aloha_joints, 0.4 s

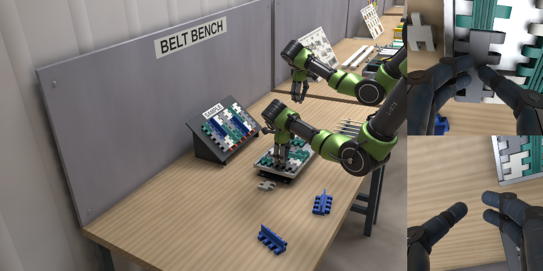R joints 8 28 86 -43 -108 -104, 604 -363 1021, 0 0 -100, 16 99 0, 16, tips 0 -17 146, 12 16 147, -12 16 147. L joints -22 16 82 37 -83 112, 534 -31 900, 0 0 -100, 0 -100 0, 5, tips 0 12 146, 12 -11 147, -12 -11 147. Torso joints 719. Base. Camera 36 1111 1641, 54 -71 -45, -82 -57 -8
[-0.383, 0.284, 1.433, 0.640, -1.443, 1.961, 0.04, 0.000, 0.012, 0.146, 0.012, -0.011, 0.147, -0.012, -0.011, 0.147, 0.132, 0.480, 1.493, -0.748, -1.893, -1.815, 0.13, 0.000, -0.017, 0.146, 0.012, 0.016, 0.147, -0.012, 0.016, 0.147, 0.719, 0.000, 0.000, 0.000]

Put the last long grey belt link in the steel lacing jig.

[-0.383, 0.284, 1.426, 0.641, -1.436, 1.955, 0.06, 0.000, 0.014, 0.145, 0.012, -0.013, 0.146, -0.012, -0.013, 0.146, 0.132, 0.480, 1.493, -0.748, -1.893, -1.815, 0.13, 0.000, -0.017, 0.146, 0.012, 0.016, 0.147, -0.012, 0.016, 0.147, 0.719, 0.000, 0.000, 0.000]
